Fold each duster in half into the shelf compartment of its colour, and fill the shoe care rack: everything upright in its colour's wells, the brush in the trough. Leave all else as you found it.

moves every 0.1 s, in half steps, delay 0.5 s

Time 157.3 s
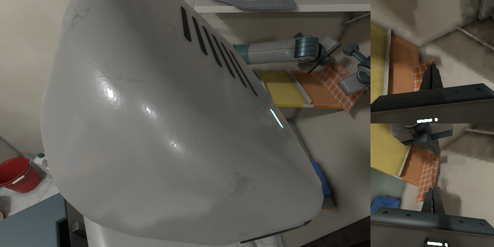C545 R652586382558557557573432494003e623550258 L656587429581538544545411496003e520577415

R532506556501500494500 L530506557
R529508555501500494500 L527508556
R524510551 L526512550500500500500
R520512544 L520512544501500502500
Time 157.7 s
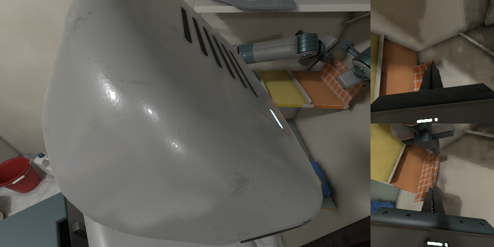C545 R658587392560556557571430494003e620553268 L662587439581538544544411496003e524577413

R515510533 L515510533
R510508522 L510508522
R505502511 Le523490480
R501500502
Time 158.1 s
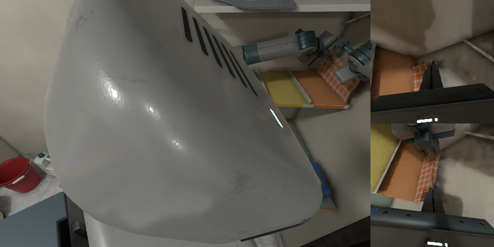C545 R664589402561555557570428494003e615557278 L668589449581538544544410496003e529578409

L498496497500498500500
hold
hold
hold
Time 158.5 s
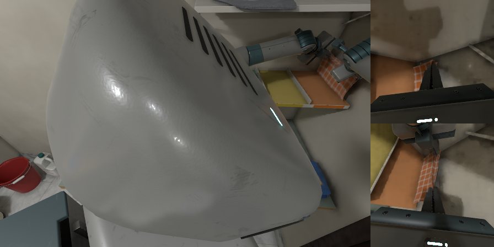C545 R666591408561554557569428494003e611559284 L670592454581538544545411496003e532578406

hold
hold
L497496492
R498496494
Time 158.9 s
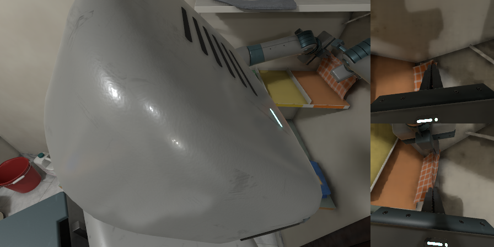C545 R666591408561554558569428494003e611559284 L670592454581539545545411496003e533577406

hold
hold
L497498495
hold
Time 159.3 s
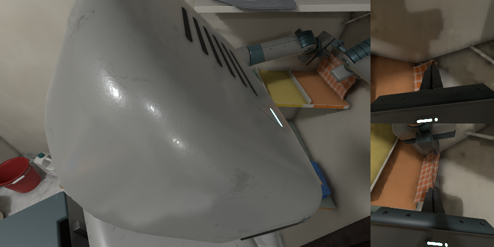C545 R666591408561554557569428494003e611559284 L670592454581539545545411496003e533577406

hold
R495500496e495500511 L497498495501500502500
R495504496 L495502496501500504500
R491508497501500502500 L491506497502502506500
R488514496499500503500 L488510496500502507500
R486518497501500504500 L484514498501500509500
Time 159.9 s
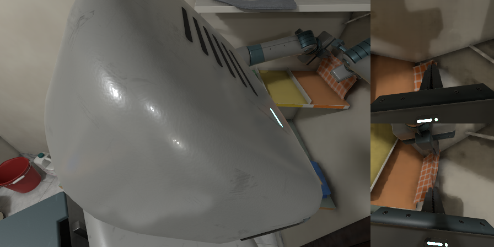C545 R666591408561554558569428494003e611559284 L670592454581539545545411496003e533577406

R484522498501500504500 L483518497502500511500e507494496
R483524497501500504500 L481520496500500512500
R481524496501500504500 L479520497500500512500
R478524495500500507500 L477524498500500512500
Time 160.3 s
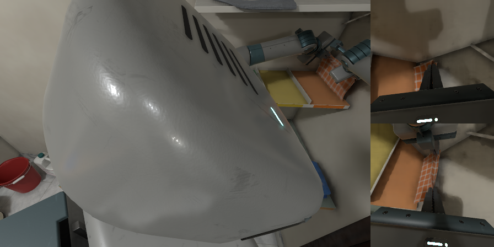C545 R665592408561554558570429494003e611559284 L669593454580541544548412495003e532577406

R476524497501500509500 L476524499502500513500
R476524499501500509500 L474526498502500513500
R476524499501500509500 L474524498502500513500
R476524499501500509500 L474524498500500512500
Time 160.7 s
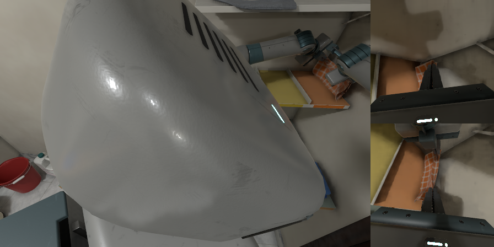C545 R662597408560556558572430494003e612561284 L667596454577546544553415495003e531576407

R474522498501500509500 L474524498500500512500
R474522498501500509500 L473524499500500512500
R474522498501500509500 L474522498502500513500
R476522497501500509500 L476520499502500513500
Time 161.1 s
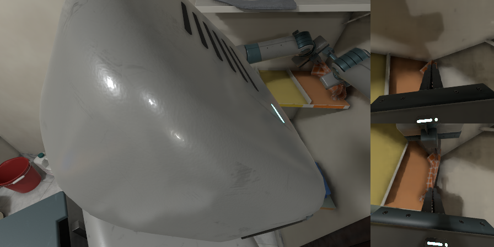C545 R659601408557559558575434493003e612563284 L663601455573551545559420494003e530576408

R476522497500500507500 L476520499502500513500
R479522497500500507500 L473520499502500513500
R477520498500500507500 L473520499502500513500
R476520499501500509500 L473520499500500512500
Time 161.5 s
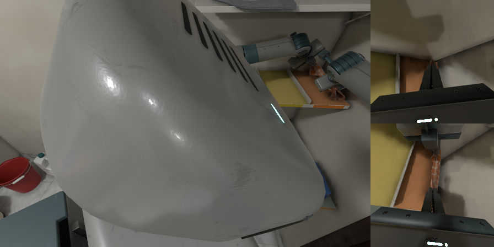C545 R654606409554561558578438493003e613565284 L659606455570556545565424494003e528577410

R474518498e496508505 L476520499500500512500
R477518498502500506500 L477518498502500511500e501498497
R480516499502500506500 L480516499502500511500
R484512498 L483510497501500509500
